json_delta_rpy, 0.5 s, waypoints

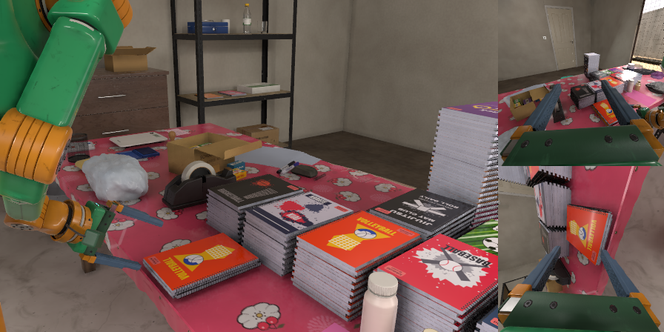R 179 -168 680, 65 -51 -56, -40 39 -83, 80. L 317 108 993, 36 -93 -7, -93 -36 3, 80. Camera -487 -476 1070, 94 15 -31, 16 -99 0

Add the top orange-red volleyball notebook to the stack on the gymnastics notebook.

{"right": {"position": {"x": -0.1, "y": 0.3, "z": 6.8}, "rotation": {"roll": -0.3, "pitch": -0.3, "yaw": 0.0}}, "left": {"position": {"x": 0.1, "y": 0.0, "z": 0.0}, "rotation": {"roll": 0.1, "pitch": 0.0, "yaw": 0.0}}}
